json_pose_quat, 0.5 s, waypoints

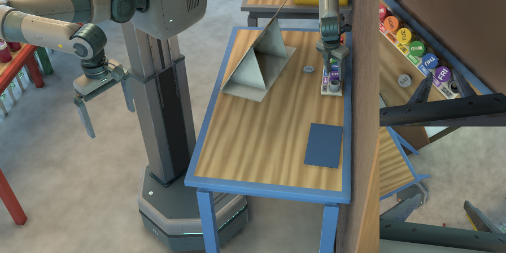R 411 -532 458, 0 0 -100, 0 -100 0, 128. L 469 482 54, 2 23 -97, 100 -8 0, 58. Base. Camera 1394 -998 1356, -59 44 -67, 67 73 -11
{"right": {"position": [0.411, -0.532, 0.458], "rotation": [0.001, -1.000, 0.000, 0.001], "gripper": 0.128}, "left": {"position": [0.469, 0.482, 0.054], "rotation": [0.080, -0.730, -0.674, -0.087], "gripper": 0.058}, "base": [0.000, 0.000, 0.000]}

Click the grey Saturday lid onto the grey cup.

{"right": {"position": [0.410, -0.532, 0.459]}, "left": {"position": [0.469, 0.482, 0.055], "rotation": [0.081, -0.729, -0.674, -0.088]}}
